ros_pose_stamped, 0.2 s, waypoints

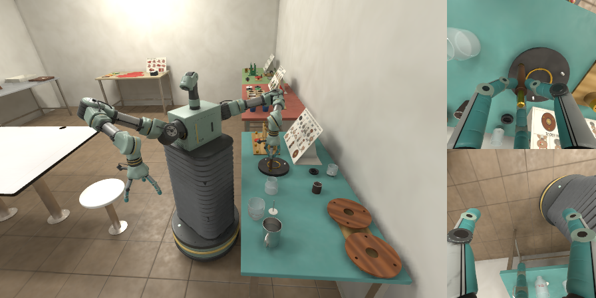R 172 -471 219, 0 0 -100, 0 100 0, 142, tips 0 -82 147, 71 41 147, -71 41 147. L 402 264 141, 0 0 -100, -100 7 0, 15, tips 0 15 146, 14 -8 146, -13 -8 146. Base. Camera 981 -751 867, -61 62 -50, 73 68 -4
right_pose: {position: {x: 0.1724, y: -0.4709, z: 0.2190}, orientation: {x: 0.000, y: -1.000, z: 0.001, w: 0.001}}
right_gripper: {position: 0.1421}
right_thumb: {thumb_x: 0.0000, thumb_y: -0.0818, thumb_z: 0.1467}
right_index: {index_x: 0.0707, index_y: 0.0408, index_z: 0.1467}
right_middle: {middle_x: -0.0707, middle_y: 0.0408, middle_z: 0.1467}
left_pose: {position: {x: 0.4023, y: 0.2637, z: 0.1410}, orientation: {x: 0.682, y: -0.731, z: 0.000, w: 0.000}}
left_gripper: {position: 0.0148}
left_thumb: {thumb_x: 0.0000, thumb_y: 0.0149, thumb_z: 0.1459}
left_index: {index_x: 0.0142, index_y: -0.0076, index_z: 0.1458}
left_middle: {middle_x: -0.0132, middle_y: -0.0076, middle_z: 0.1462}
base: {forward: 0.0000, left: 0.0000, turn_left: 0.000}

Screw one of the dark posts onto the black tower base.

right_pose: {position: {x: 0.1724, y: -0.4710, z: 0.2189}, orientation: {x: 0.000, y: -1.000, z: 0.000, w: 0.001}}
left_pose: {position: {x: 0.4029, y: 0.2637, z: 0.1409}, orientation: {x: 0.692, y: -0.722, z: -0.001, w: 0.000}}
left_gripper: {position: 0.0158}
left_thumb: {thumb_x: 0.0000, thumb_y: 0.0165, thumb_z: 0.1459}
left_index: {index_x: 0.0157, index_y: -0.0081, index_z: 0.1458}
left_middle: {middle_x: -0.0147, middle_y: -0.0081, middle_z: 0.1463}
